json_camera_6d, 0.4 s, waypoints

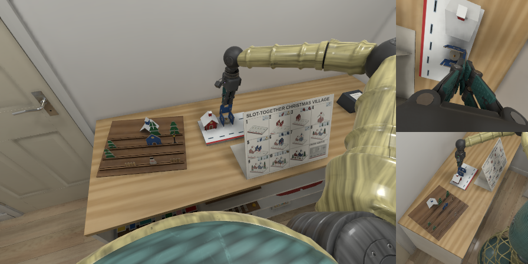R 150 -157 940, 0 67 75, -27 -72 64, 2. Base. Head -24 49. Camera 742, 0 -66 -75
{"arm": {"position": [0.150, -0.157, 0.940], "rotation": [-0.963, 0.201, -0.177, -0.268, -0.718, 0.642], "gripper": 0.002}, "base": [0.000, 0.000, 0.000], "head": [-0.411, 0.847]}

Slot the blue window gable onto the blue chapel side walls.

{"arm": {"position": [0.150, -0.146, 0.953], "rotation": [-0.963, 0.201, -0.178, -0.268, -0.718, 0.642], "gripper": 0.000}, "base": [0.000, 0.000, 0.000], "head": [-0.410, 0.847]}
